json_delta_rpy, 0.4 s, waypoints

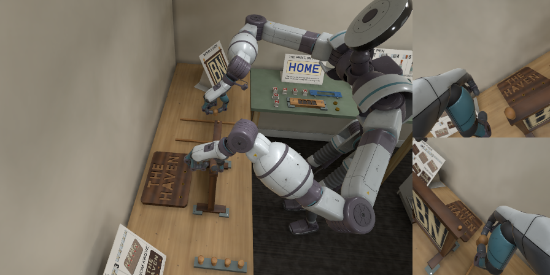R 711 -33 1070, -5 2 -100, 99 13 -5, 10, tips 24 36 133, 26 77 135, 9 56 78. L 793 366 1141, 0 -1 -100, -99 17 -1, 29, tips 24 -24 133, 25 -92 135, 9 -54 92. Base. Camera 859 1012 1994, -7 -69 -72, -100 8 2

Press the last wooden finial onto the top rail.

{"right": {"position": {"x": -7.2, "y": 64.3, "z": 37.5}, "rotation": {"roll": -0.8, "pitch": -2.5, "yaw": 2.0}, "grip": 0.00, "thumb": {"thumb_x": 1.0, "thumb_y": 13.5, "thumb_z": -5.3}, "index": {"index_x": 2.1, "index_y": -13.9, "index_z": -6.4}, "middle": {"middle_x": 0.0, "middle_y": 0.0, "middle_z": -0.1}}, "left": {"position": {"x": 2.4, "y": 3.1, "z": 3.0}, "rotation": {"roll": 0.2, "pitch": -0.4, "yaw": 0.1}, "thumb": {"thumb_x": 0.0, "thumb_y": 0.3, "thumb_z": -0.1}, "index": {"index_x": 0.0, "index_y": -0.2, "index_z": 0.1}, "middle": {"middle_x": 0.0, "middle_y": -0.1, "middle_z": 0.3}}, "base": {"forward": -0.1, "left": 0.0, "turn_left": 0.0}}
